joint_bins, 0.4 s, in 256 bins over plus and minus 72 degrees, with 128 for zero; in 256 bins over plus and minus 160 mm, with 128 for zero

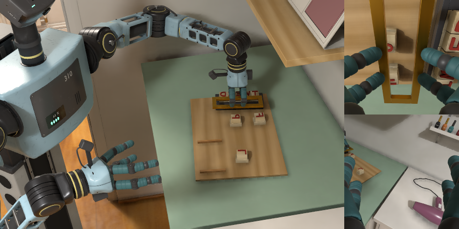R joints 12 33 9 131 -90 61 -131, 465 -136 361, 53 85 -7, 83 -49 28, 112, tips 19 -66 131, 19 66 131, -19 66 131, -19 -66 131. L joints 12 79 -15 95 80 -88 -54, 416 487 85, 0 -1 -100, -47 88 -1, 42, tips 19 29 114, 19 -29 115, -19 -29 115, -19 29 115. Torso joints 705. Base. Camera 996 -806 1141, -43 66 -61, 87 49 -8

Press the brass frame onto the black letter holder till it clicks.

128 128 128 128 128 128 128 255 128 128 128 128 128 128 128 128 128 128 128 128 113 144 127 116 146 146 110 62 128 128 128 128 128 128 128 128 128 128 128 128 128 128 128 128
